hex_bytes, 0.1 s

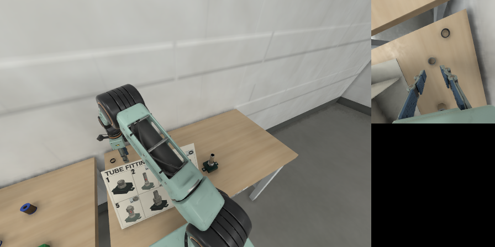R -357 688 491, 0 100 -1, -36 1 93, 46. Base. Camera 789, 0 66 75, 100 0 0

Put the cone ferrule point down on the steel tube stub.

82D8058A3800800800AA2800800800
